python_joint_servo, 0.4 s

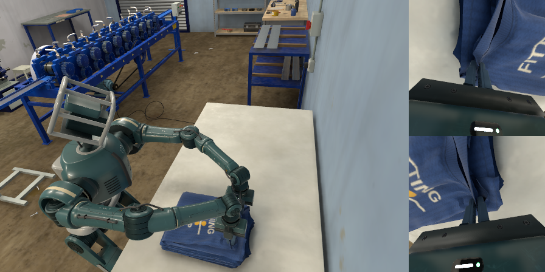R joints 100 7 -117 50 -65 78 131, 599 -80 897, -1 0 -100, 100 -5 -1, 6. L joints 93 6 -104 44 -78 82 -55, 609 75 887, 0 0 -100, -100 5 0, 7. Torso joints 344. Base. Camera 717 -660 1817, -25 77 -58, 96 26 -7
right.servo_j([1.738, 0.118, -2.037, 0.866, -1.139, 1.356, 2.281])
right.gripper.move(0.006)
left.servo_j([1.621, 0.097, -1.818, 0.772, -1.366, 1.438, -0.963])
left.gripper.move(0.007)
torso.move(0.344)
base.move(0.000, 0.000, 0.000)

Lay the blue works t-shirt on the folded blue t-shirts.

right.servo_j([1.723, 0.092, -2.033, 0.800, -1.135, 1.372, 2.248])
right.gripper.move(0.001)
left.servo_j([1.613, 0.071, -1.816, 0.711, -1.364, 1.446, -0.996])
